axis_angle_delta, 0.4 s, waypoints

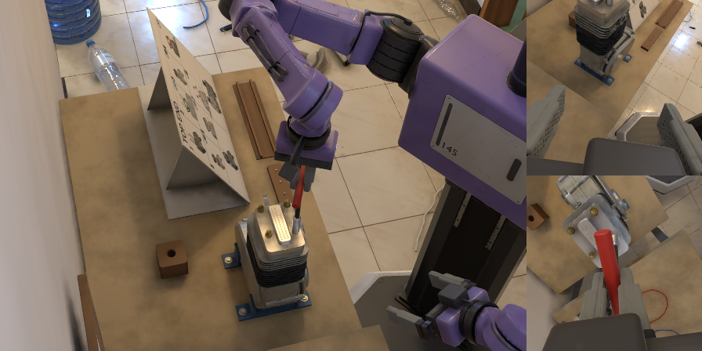R 391 -201 446, 0 0 -100, -51 86 0, 13. L 395 63 365, -10 -80 -59, -99 13 0, 94. Base. Camera 1100 268 1592, -47 -37 -80, -66 75 5

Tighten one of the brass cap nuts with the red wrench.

right position: -0.2 0.1 0.0; rotation: -0.01 0.00 -1.00 19.9; gripper: 1.0
left position: 0.0 0.0 0.0
base: 0.0 0.0 0.0
